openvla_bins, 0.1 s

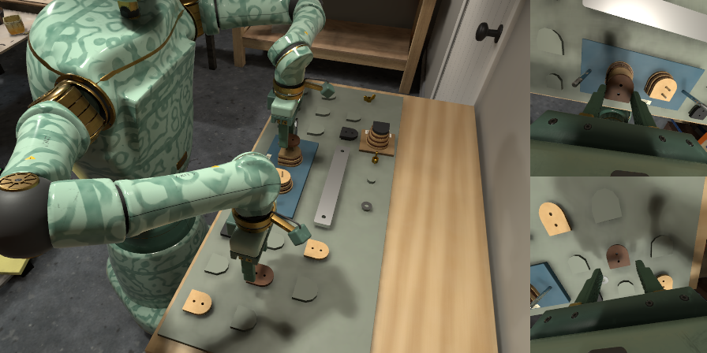R -17 155 724, 1 71 70, -30 67 -68, 59. L 52 -98 942, 0 72 70, -31 66 -68, 44. Base. Camera 686, 0 -71 -70

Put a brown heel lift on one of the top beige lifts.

128 128 128 128 128 128 136 128 128 128 128 128 128 79 128 128 128
